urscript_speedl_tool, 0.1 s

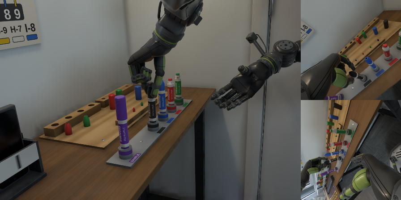R 200 206 743, -67 -8 -74, -49 79 37, 96, tips 15 -12 123, 21 106 124, 4 106 125, -13 107 122, -28 104 102. L -11 192 679, 0 100 0, 85 0 -53, 6, tips 6 -33 125, 25 -62 125, 7 -44 69, -10 -42 62, -21 -41 56. Camera 1045, -2 30 95, 100 6 0

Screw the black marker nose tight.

speedl(in_tool([0.000, 0.000, 0.000, 0.00, 0.00, 0.00]), a=5) # right
rq_move(0) # right
set_thumb([0.000, 0.000, 0.000]) # right
set_index([0.000, 0.000, 0.000]) # right
set_middle([0.000, 0.000, 0.000]) # right
set_ring([0.000, 0.000, 0.000]) # right
set_little([0.000, 0.000, 0.000]) # right
speedl(in_tool([0.000, 0.000, 0.000, 0.00, 0.00, 0.00]), a=5) # left
rq_move(228) # left
set_thumb([0.012, -0.007, 0.001]) # left
set_index([0.000, 0.000, 0.000]) # left
set_middle([0.000, 0.000, 0.000]) # left
set_ring([0.000, 0.000, 0.000]) # left
set_little([0.000, 0.000, 0.000]) # left
